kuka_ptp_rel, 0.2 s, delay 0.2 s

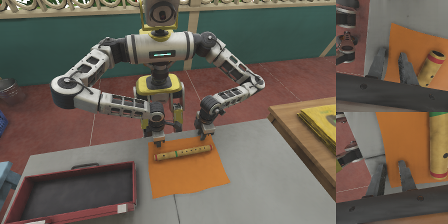R joints 94 25 -113 112 -97 68 -3, 366 -65 13, 3 0 -100, 100 1 3, 26. L joints 57 43 -71 119 65 -96 -20, 366 150 13, 3 0 -100, 100 1 3, 26. Torso joints 411. Base. Camera 735 -98 646, -65 13 -75, 18 98 2

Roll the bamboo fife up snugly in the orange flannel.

R: PTP_REL {A1 -0.14, A2 -0.11, A3 0.05, A4 -0.78, A5 0.21, A6 -0.05, A7 -0.69}
R: GRIP(0.4)
L: PTP_REL {A1 0.08, A2 -0.16, A3 0.03, A4 -0.71, A5 0.02, A6 0.15, A7 -0.52}
L: GRIP(0.0)
